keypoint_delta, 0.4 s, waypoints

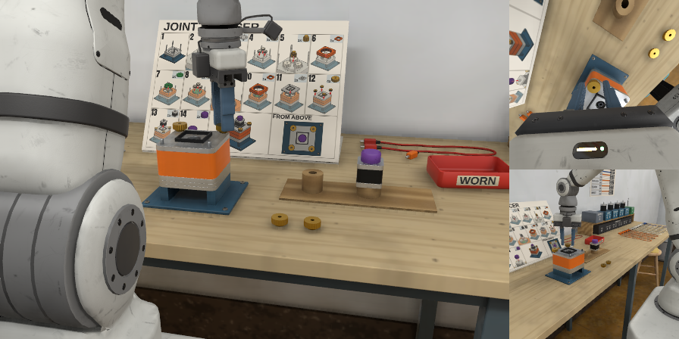R -54 210 792, 0 100 0, 36 0 -93, 32. Base. Camera 334, 0 35 94, 100 1 0

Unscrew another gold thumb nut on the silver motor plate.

R500500500544500497457500502
